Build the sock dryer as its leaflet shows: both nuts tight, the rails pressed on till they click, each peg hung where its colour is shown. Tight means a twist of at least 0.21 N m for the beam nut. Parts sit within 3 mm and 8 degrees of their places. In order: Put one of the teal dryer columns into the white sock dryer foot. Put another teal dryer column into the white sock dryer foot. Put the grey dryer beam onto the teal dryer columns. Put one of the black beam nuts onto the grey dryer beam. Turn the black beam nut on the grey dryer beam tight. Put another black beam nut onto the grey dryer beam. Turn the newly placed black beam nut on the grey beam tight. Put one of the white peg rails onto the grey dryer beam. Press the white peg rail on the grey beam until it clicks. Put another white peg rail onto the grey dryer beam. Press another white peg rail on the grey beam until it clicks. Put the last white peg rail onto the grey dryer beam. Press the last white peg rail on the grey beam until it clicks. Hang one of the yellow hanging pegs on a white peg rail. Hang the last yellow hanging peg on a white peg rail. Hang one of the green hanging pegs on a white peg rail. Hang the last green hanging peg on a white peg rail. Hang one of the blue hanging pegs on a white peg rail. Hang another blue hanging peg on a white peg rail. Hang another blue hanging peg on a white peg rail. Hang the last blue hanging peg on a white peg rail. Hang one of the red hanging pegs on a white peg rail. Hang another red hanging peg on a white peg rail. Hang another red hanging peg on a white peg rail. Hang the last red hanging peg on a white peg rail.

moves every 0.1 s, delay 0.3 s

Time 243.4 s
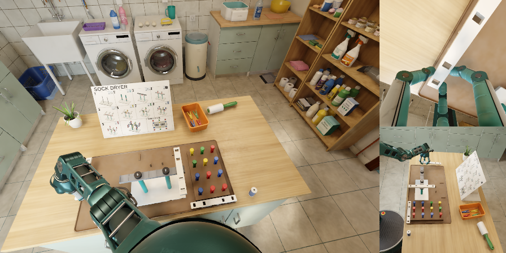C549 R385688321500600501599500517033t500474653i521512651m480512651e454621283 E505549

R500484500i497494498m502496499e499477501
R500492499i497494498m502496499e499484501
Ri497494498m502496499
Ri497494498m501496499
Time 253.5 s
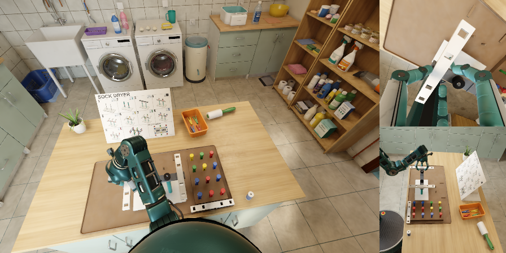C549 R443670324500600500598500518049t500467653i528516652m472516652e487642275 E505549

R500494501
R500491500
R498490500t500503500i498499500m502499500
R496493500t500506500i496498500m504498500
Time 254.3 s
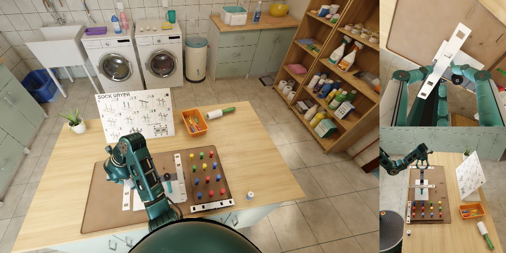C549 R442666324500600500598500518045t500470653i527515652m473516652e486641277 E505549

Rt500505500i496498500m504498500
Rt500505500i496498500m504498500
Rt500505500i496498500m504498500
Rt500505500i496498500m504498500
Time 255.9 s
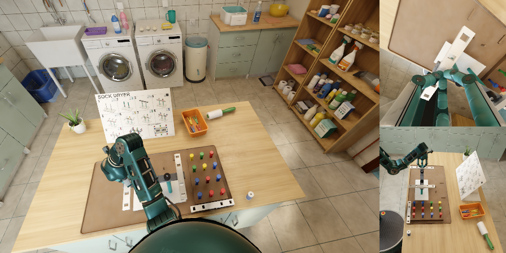C549 R440666324500600500598500518001t500494654i509505654m491505653e485641276 E505549

R500506500t500527481i469482472m531482473
Ri470483474
Rt500526482
hold
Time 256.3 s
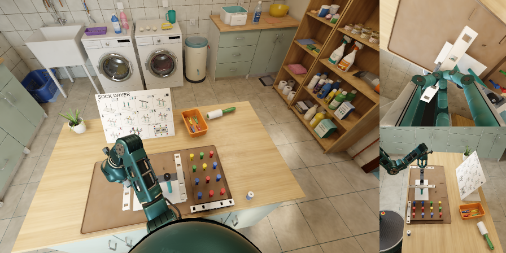C549 R439668324499600501598501518000t500495653i506504652m494504652e486641276 E505549

hold
R501497499
R501490496t500525483m529483475
R502483483500502500500t500518488i478487483m522487483
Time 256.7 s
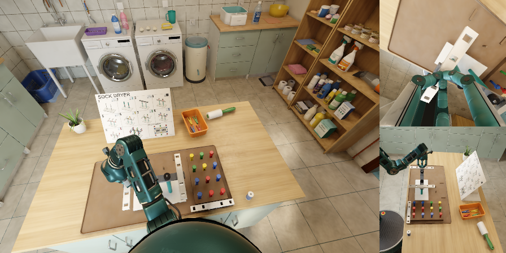C549 R439668324499600501598501518000t500495652i506503652m494503652e485641276 E505549

R504483468501505500500t500504495i492496494m508496494
R508490451501510500500t500494500i503502500m497502500
R514497443501514500500t500494500i504503500m495503500
R529508448501516500500i504502501m496502501
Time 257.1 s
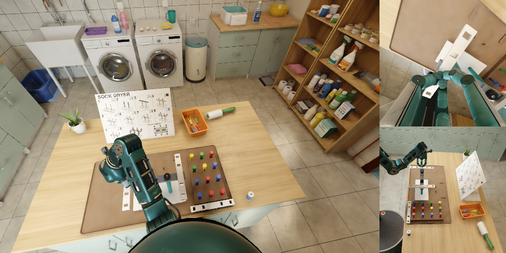C549 R440663319499600501599501516000t500494653i506504652m494504652e486643272 E505549

R543516460501517501500
R553522474500516501500
R558525485500515500500
R561527492501514500500
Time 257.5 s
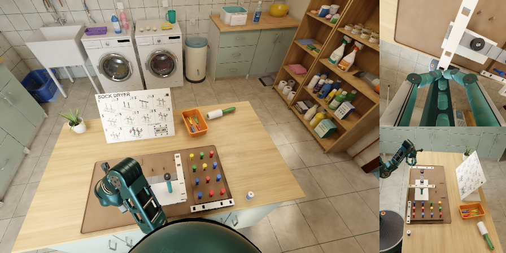C549 R449664298499600503600501496007t500488652i510506652m490506652e499649252 E505549

R562527494501512500500
R561527495501511499500
R556527498501511499500
R538520500500507499500
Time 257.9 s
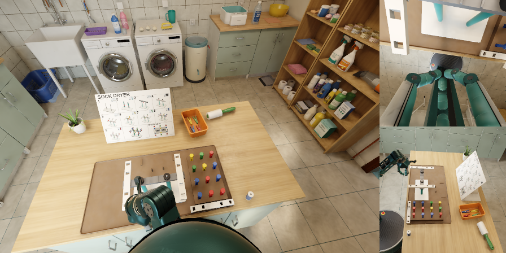C549 R473674291498600504597503474008t500488652i511506652m489506652e508648227 E505549

R516509502500503499500
hold
R501500501
hold
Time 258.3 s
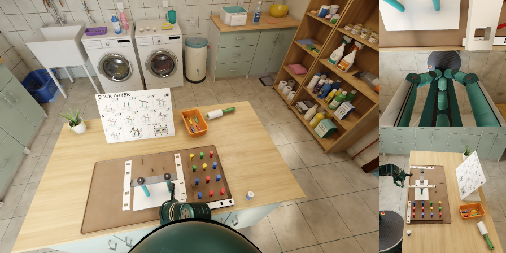C549 R492683290498600505593503462008t500488652i511506652m489506652e501646219 E505549

hold
R506501502
R515502504500501500500
R529504509
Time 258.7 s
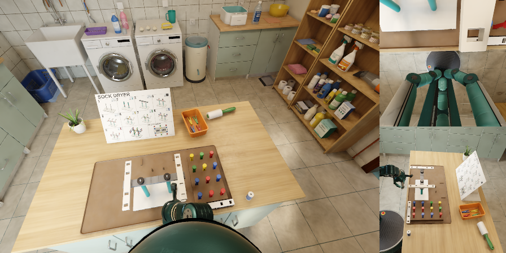C549 R492683290499600505593503462008t500488652i511506652m489506652e501646219 E505549

R541507513501502500500
R549509517501504500500
R552510521500505500500
R553511524500506500500
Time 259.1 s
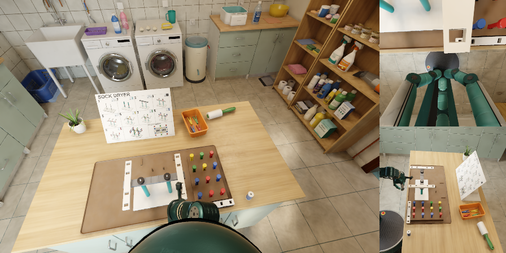C549 R499684292499600505592503461008t500488652i511506652m489506652e498647222 E505549

R555512526501507500500
R555512526501506500500
R555512525501504499500
R555513523501500499500
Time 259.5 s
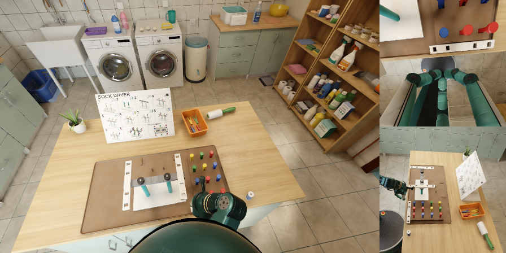C549 R522689302498600506589505454008t500488652i511506652m489506652e502650241 E505549

R555515521501496499500
R552517518501492498500
R545519515501489498500
R530517510501490499500
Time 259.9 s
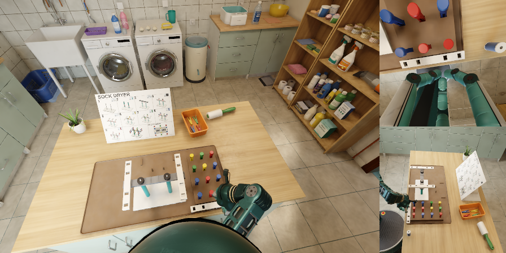C549 R546694312498600508587506451008t500488652i511506652m489506652e517648255 E505549

R515512505500493499500
R504506502500496499500
hold
R499500500
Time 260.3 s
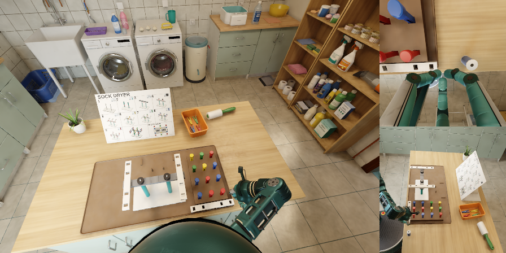C549 R562702317498600509593505464008t500488652i511506652m489506652e528644264 E505549

hold
R500501500
R500507499
R499514499
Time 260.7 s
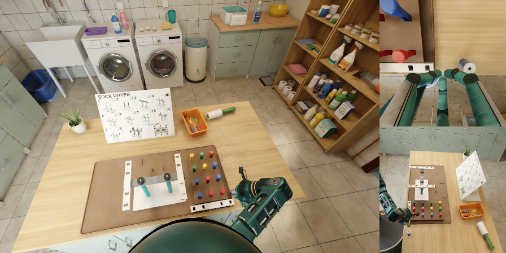C549 R563703317498600509594505466008t500488652i511506652m489506652e529643264 E505549

R498519499
R496520499
R492515498
R485508498
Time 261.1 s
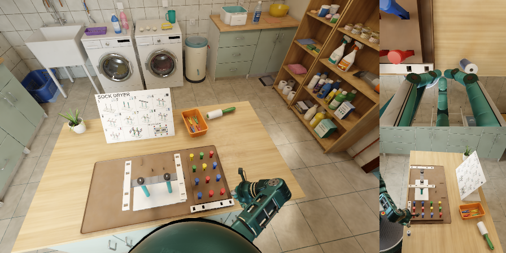C549 R562706317498600509594505466008t500488652i511506652m489506652e529644264 E505549

R478502497
R472500496
R462500494
R449501490m503498498
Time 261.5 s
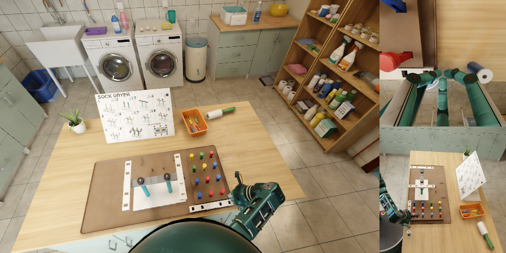C549 R558712317499600509594504466008t500488652i511506652m489506653e525645262 E505549

R443501488
R445501489m507496497
R448501490m509495496
R453501492m510494495
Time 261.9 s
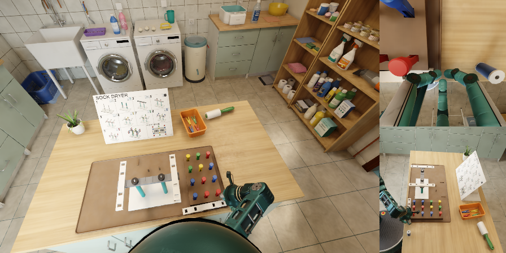C549 R547711316501600510594502466011t500488652i511506652m484509655e514648257 E505549

R457502492m512493494
R459502492m513492494
R458502491m514492493
R457502491m515491493
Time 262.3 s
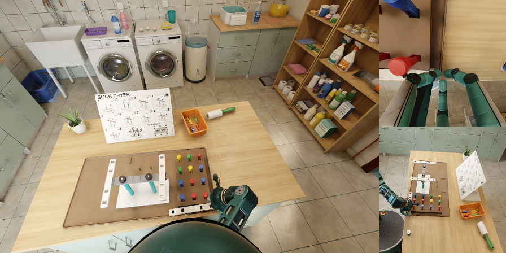C549 R535711313502600509594501466013t500488652i511506652m483510655e509649250 E505549

R460502492t500499501m515491492
R467501495m515491492
R477500497500501503500m515491492
Rm515491491
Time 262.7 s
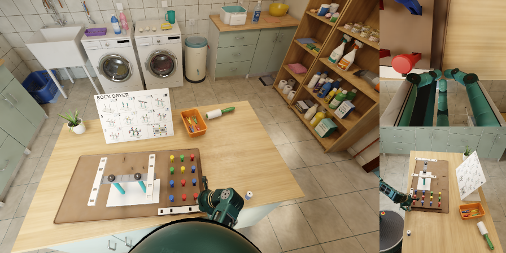C549 R520711310501600509594502466011t500488652i511506652m485508654e501650242 E505549

Rm515491491
R490500500
Rm515491491
Rm516491490
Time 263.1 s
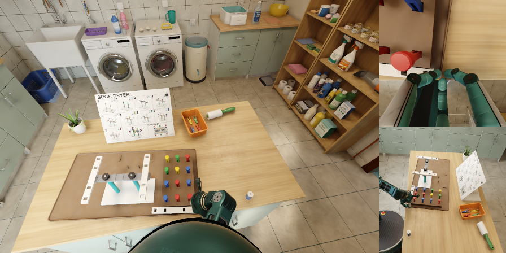C549 R517711309501600509594502466010t500488653i511506652m487507654e501650240 E505549

hold
hold
Rt500500499m516490489
hold
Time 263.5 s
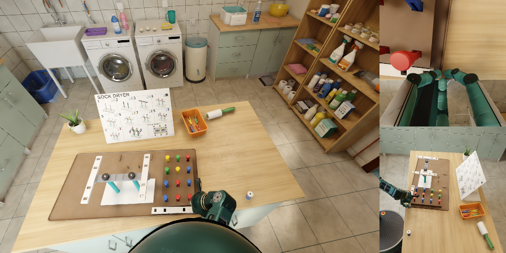C549 R517711309501600509594502466010t500488653i511506652m487507653e501650240 E505549

Rm517490489
hold
Rm517490489
hold
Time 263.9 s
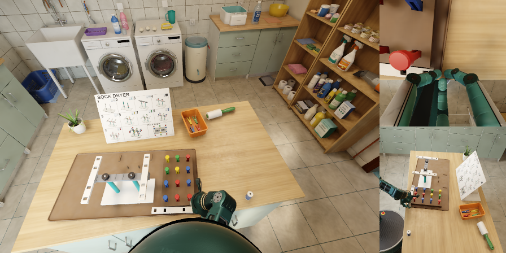C549 R516712309501600509594502466009t500488652i511506652m488507653e501650240 E505549

hold
Rm518490489
Rm518490488
hold
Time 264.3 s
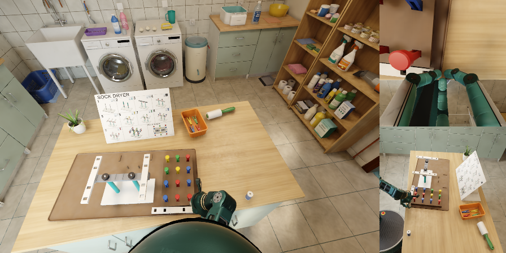C549 R516712309501600509594502466009t500488652i511506652m488507653e501650240 E505549

hold
Rm518489488
hold
Rm519489488
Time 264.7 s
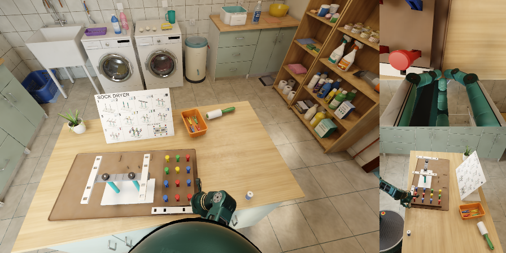C549 R516712309501600509594502466009t500488652i511506652m488507653e501650240 E505549

hold
hold
hold
hold
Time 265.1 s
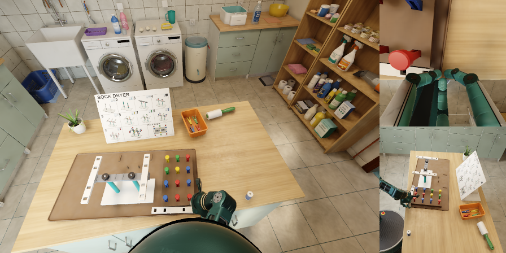C549 R516712309501600509594502466009t500488652i511506652m488507653e501650240 E505549

hold
Rm519489487
hold
hold
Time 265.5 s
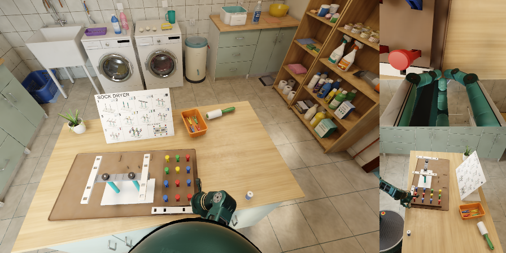C549 R516712309501600508594502466008t500488652i511506652m489506653e501650240 E505549

hold
hold
hold
hold
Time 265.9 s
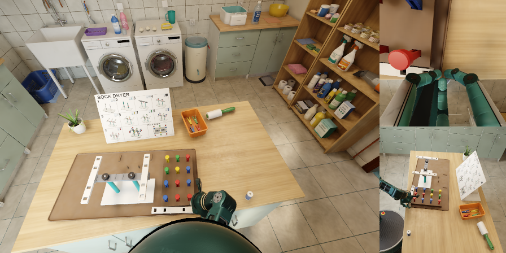C549 R516712309501600508594502466008t500488652i511506652m489506653e501650240 E505549

hold
hold
hold
Rm520489487
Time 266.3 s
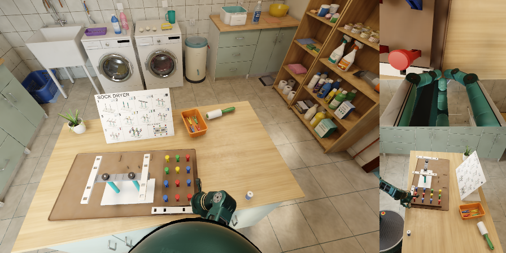C549 R516712309501600508594502466008t500488652i511506652m489506653e501650240 E505549

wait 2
R491499501m520489486
R499497498
R506495494
R508489494m507496495
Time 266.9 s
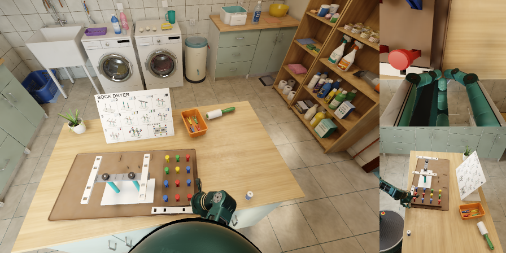C549 R516712309501600508594502466008t500488652i511506652m489506653e501650240 E505549

R505485494t500498500i502501499m488507506
R501488495499502502500t500496500i503502499m481511510
R496495496499504505500t500499500i501501500m484509509
R490498498499506507500t500494500i505503500m487508504
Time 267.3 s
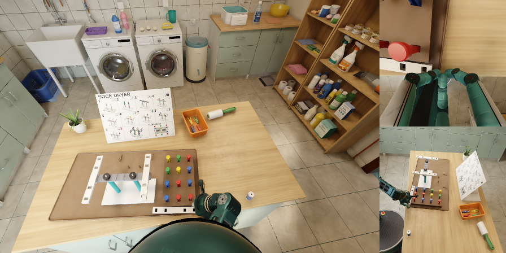C549 R520710306499600509594504466006t500486652i512507653m505497642e503650239 E505549

R486498498498507508500t500498500i502501500m494503502
R485497498497508509500t500493500i507504500m492505501
R485497498497508510500t500498500i502501500m498501500
R486497498497508510500t500493500i506504500m494503500
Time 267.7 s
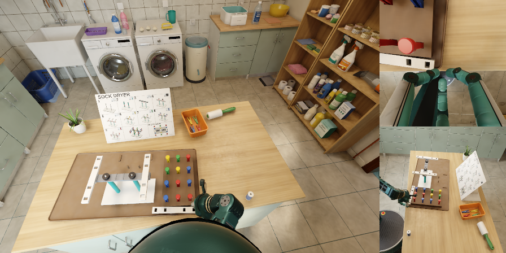C549 R517706305492599508591511460019t500481653i515509652m485509652e500650238 E505549

R487498497497508510500t500490500i509505500m491505500
R487498497497508509500t500485500i514508500m486508500
R488499497497507507500t500483500i515509500m484509500
R493500498499504504500
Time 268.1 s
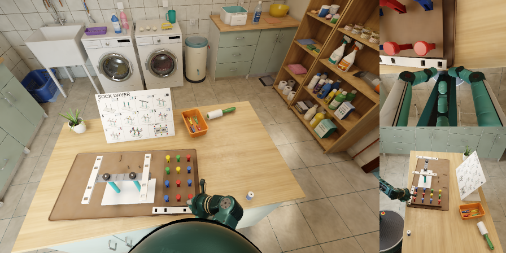C549 R510705304479598505584520449031t500476653i521512652m480512652e500650237 E505549

R498500499500501502500
hold
hold
R500505504
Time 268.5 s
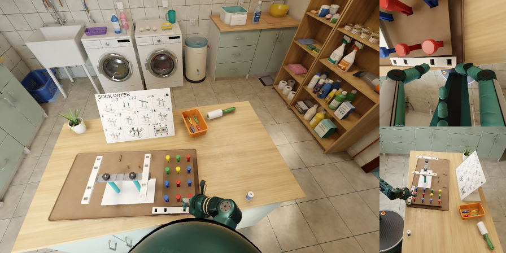C549 R507705303471596504577526442067t500457653i536521653m464521653e499649236 E505549

R499510507
R499512506
R499511502
R497506500
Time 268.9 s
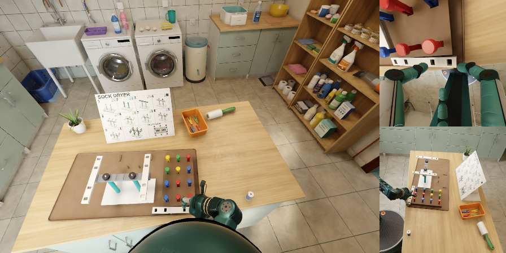C549 R506706304471595504577526442070t500457653i537521652m462522653e500650237 E505549

R494502499
R491500499
R490500500
R490499501
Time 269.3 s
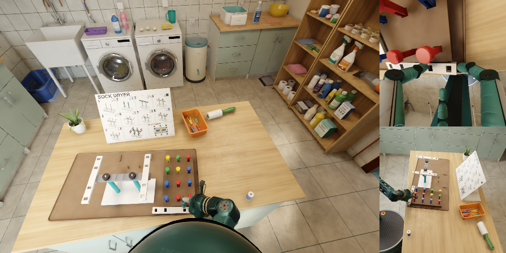C549 R506709305471596504577526442070t500457653i537521652m462522653e500650237 E505549

R490499500
hold
hold
hold
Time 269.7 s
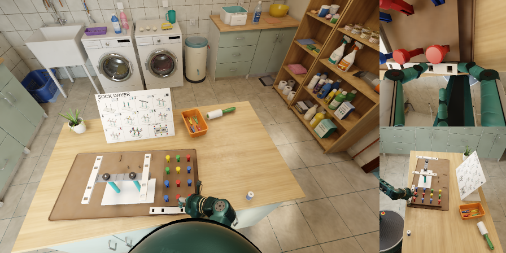C549 R502709305471596504577526442070t500456653i538522652m462522653e500649236 E505549

R492501499
R483501499
R475501498
R472500498
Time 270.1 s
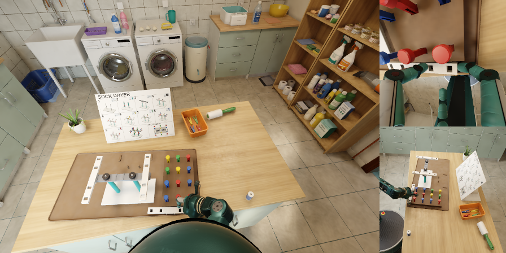C549 R500709305471596504577526442070t500456653i538522652m462522653e499649235 E505549

R473500498
R479499499
R489499500
R496500500
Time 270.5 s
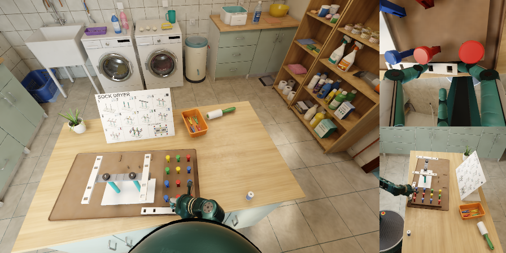C549 R490710304471596504577526442070t500456653i538522652m462522653e500649229 E505549

hold
hold
R494500499
R487500499
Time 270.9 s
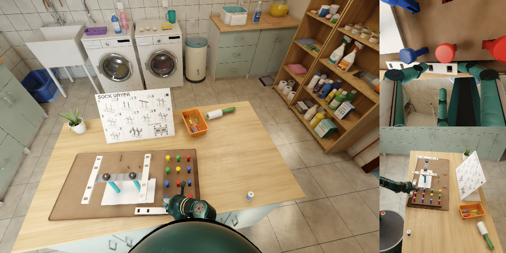C549 R485709304471596504577526442070t500456653i538522652m462522653e500648228 E505549

R480499499
R476498499
R474498499
R474500499
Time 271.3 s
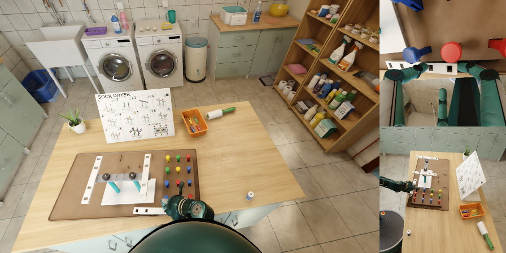C549 R482709304471596504577526442070t500456653i538522652m462522653e502648226 E505549

R478500499
R483500499
R491500499
hold
